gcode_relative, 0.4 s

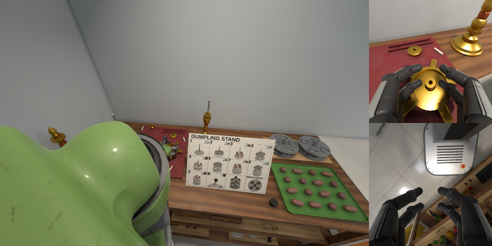R 191 -176 742, 0 0 -100, 0 100 0, 29, tips 18 -23 147, 18 23 146, -18 23 146, -18 -23 147. L 406 574 852, 76 31 -57, 38 -93 0, 33, tips 19 25 147, 18 -25 146, -18 -25 146, -18 25 147. Base. Head 50 42. Camera 84 65 1592, 48 57 -67, 77 -64 0

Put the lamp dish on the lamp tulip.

T2 G91 G1 X0.0 Y0.0 Z0.0 A0.0 B0.0 C0.0 S24.0
T2 M100 (thumb) 0.0 -5.2 -0.1
T2 M100 (index) 0.0 4.4 -0.1
T2 M100 (middle) 0.0 5.4 -0.1
T2 M100 (ring) 0.0 -4.9 0.6
